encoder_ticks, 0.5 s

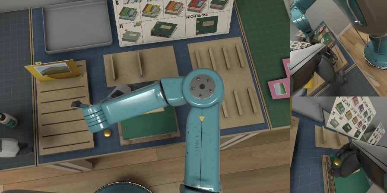R joints 112 19 -109 117 67 -100 140, 474 -103 55, -1 0 -100, 75 -66 0, 46, tips 15 17 124, 23 78 125, 6 78 125. L joints 114 82 -104 135 114 -58 -44, 345 227 94, 0 0 -100, -1 100 0, 23, tips 16 -20 106, 17 -73 107, 6 -44 74. Torso joints 205. Base. Camera 199 -143 979, 29 -4 -95, -14 -99 0
3323,2260,807,3383,2809,908,3640,46,15,17,124,23,78,125,6,78,125,3345,2981,860,3584,3343,1388,1542,23,16,-20,106,17,-73,107,6,-44,74,205,0,0,2048

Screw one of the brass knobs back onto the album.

3379,2452,720,3520,2594,1270,3160,43,16,17,124,24,75,125,6,75,125,3341,2978,857,3581,3341,1391,1539,23,16,-20,107,16,-73,107,7,-44,73,207,0,0,2048
